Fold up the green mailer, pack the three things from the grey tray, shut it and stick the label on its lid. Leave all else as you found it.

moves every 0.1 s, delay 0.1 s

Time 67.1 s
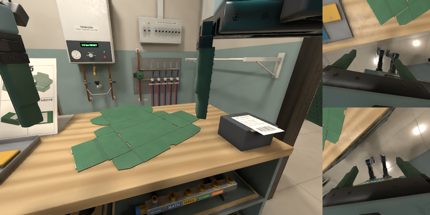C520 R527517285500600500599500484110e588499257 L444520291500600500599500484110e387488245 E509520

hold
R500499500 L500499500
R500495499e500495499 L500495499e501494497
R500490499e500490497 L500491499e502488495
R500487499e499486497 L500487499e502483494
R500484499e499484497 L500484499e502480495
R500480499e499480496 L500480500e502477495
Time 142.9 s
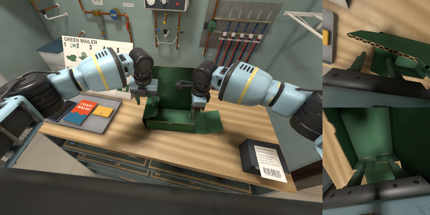C549 R538623349500600501509499600069e593561296 L482615356500600500599500490058e419561312 E506549

L505506502503500499496
L509513503507500499494
L508519503510500499500
L506522503512500499500
L507519503514500499500
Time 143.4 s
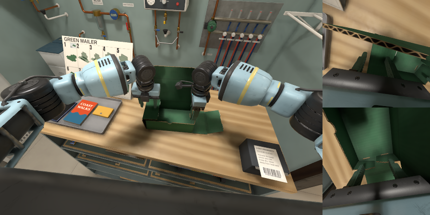C549 R538623349500600501509499600069e593561296 L485622357502599514600500490052e417565311 E506549

L509515503516500498500
L505515504519500498500
L500517506520500498492
L497520506520500498500e489512492
L493523507517499499486
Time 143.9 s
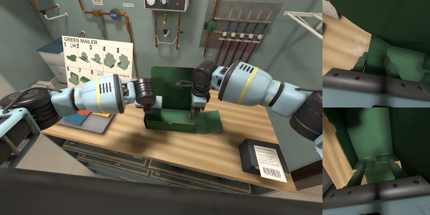C549 R538623350500600501509499600069e592561297 L488628359507587548599498489048e412570308 E506549

L491526507512499501500
L488528506507499503490
L487528505502498505490
L485528505498497506490
hold
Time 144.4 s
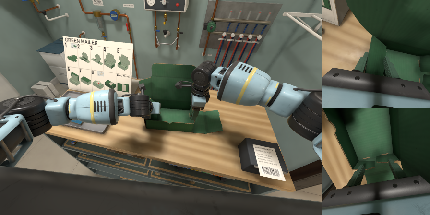C549 R537624351500600501509499600069e592561297 L488628360513577562599493487044e407573306 E506549

hold
hold
hold
L485531505
L485535506
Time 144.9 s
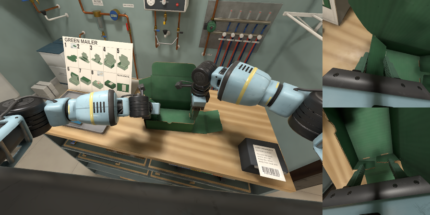C549 R537623351500600501509499600069e592561297 L488628360513577562599493488043e407574306 E506549

L485540506
R499502504499500500500 L499503504499500500490
L499502504
hold
R500503501
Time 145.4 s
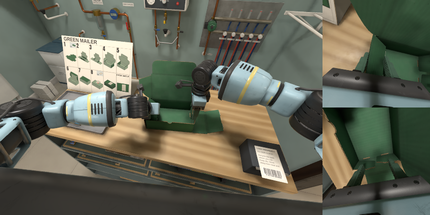C549 R538623350500600501510499600070e593560295 L489628359516577562599490487042e407574303 E506549

R501503500
R501503500500500500500 L499503500500500502500
hold
R500503500
hold
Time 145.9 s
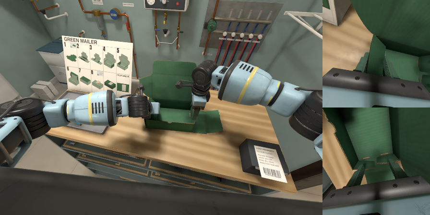C549 R538623350500600501510499600070e592561296 L488628360515577562599491487041e407574304 E506549

hold
hold
R500504500500500500496 L500503500499500501514
R501506498499500500500 L500500498493501497509
R502509495 L501496496486502493500e493489500
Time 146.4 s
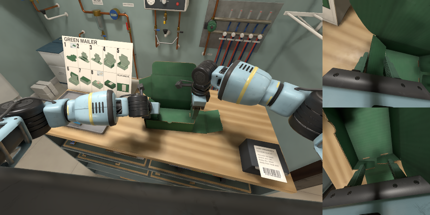C549 R538623350500600501510499600066e592561296 L488628359518580556598487487050e406574304 E506549

R502511495 L500493496483502491500e491488500
R501512496 L501492496483502490500e491491499
R500513496 L501494494483502490500e492495499
R500512496499500500503 L501492496484502490500e493495499
R500512496499500500503 L502495498490502494500
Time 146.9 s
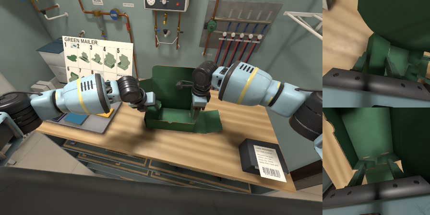C549 R538623350500600501510499600067e593561296 L488624357534589532594467491051e402569304 E506549

R499513497499500500497 L503498499
L504501500
L505501500500500499500
R499512496499500501500
hold
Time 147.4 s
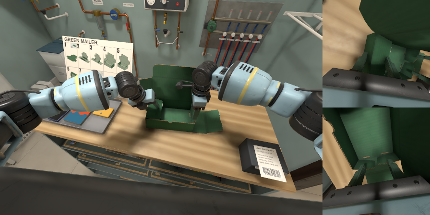C549 R539624350500600501510499600064e593561296 L489623357536589529593465491051e402569304 E506549

hold
L504503504502500510500
L505506507504500520500
L505507506506499521500
R499512497 L503509504507499518497
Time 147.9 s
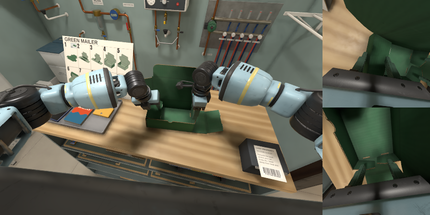C549 R538624350500600501510499599063e593561296 L490625359515593533599487490051e412567309 E506549

L500511503508500512507
L498511504510500507490
L497513504511500502492
L497515504511500499488e494508496
L496515504511500499500
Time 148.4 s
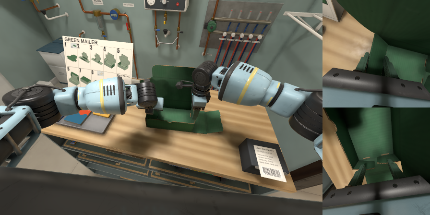C549 R538624350500600501510499599063e593561296 L488630361504587550600501490032e414568309 E506549

L498514503510500499490
L497511502507500499488
L498510500505500500500
hold
hold
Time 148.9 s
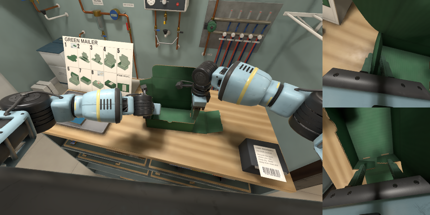C549 R538624350500600501510499599064e593561296 L487633362507580560599500489022e412571307 E506549

hold
hold
hold
L500506500
L500506500500499501500
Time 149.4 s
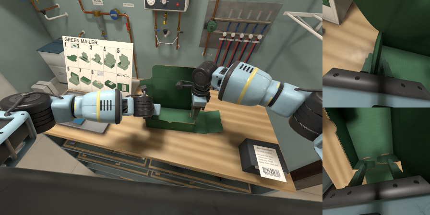C549 R538624350500600501510499600064e593561296 L487633361506580560599500489022e412571307 E506549

hold
hold
hold
L497505501500499501490
L495506501500499501490
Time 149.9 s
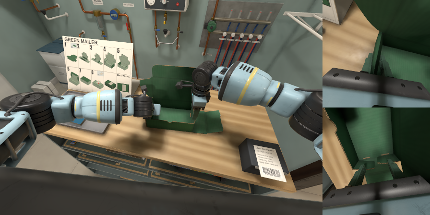C549 R538624350500600501510499600064e593561296 L486634361507580560599500489020e411572307 E506549

L496505501500499501490
L496504501500498502491
L497503501500498502492
L498503501501499501493
L498503501501499501493
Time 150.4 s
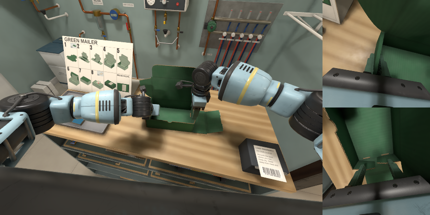C549 R538624350500600501510499600064e593561296 L486634361507580559599500488012e410572306 E506549

L498503501501498502494
L499502501500498502494
hold
hold
hold
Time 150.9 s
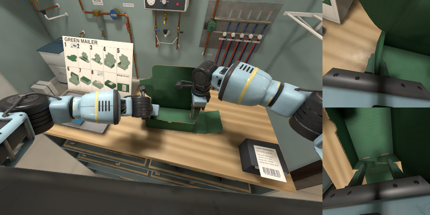C549 R538624350500600501510499600064e593561296 L485634361507580559599500489009e410572306 E506549

hold
L500507501
L500512502
L500516502
L500519502501498501505
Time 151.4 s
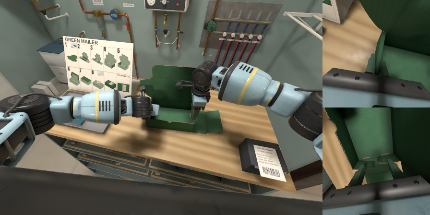C549 R538624351500600501510499600063e593561297 L485635362507580560599500488009e411572307 E506549

L499520502
hold
hold
L500517502500499502514
hold
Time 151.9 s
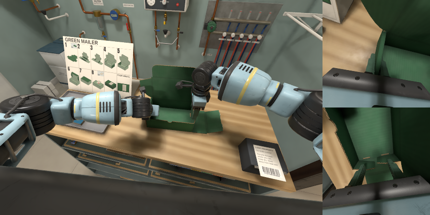C549 R538624351500600501510499600064e593561297 L485636362506581558599500489023e411573307 E506549

L500514503502499501487
hold
hold
hold
hold
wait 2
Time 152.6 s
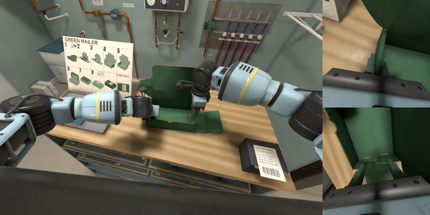C549 R538624351500600501510499600064e593561297 L485636362506581558599500489010e411573307 E506549

hold
R501498497 L500511503503499501495
R503486496499501501460 L500509503503499501495
R512482495498505502460 L499509503503499501495e503502500
R523487492496511504460
R530496492493522509460
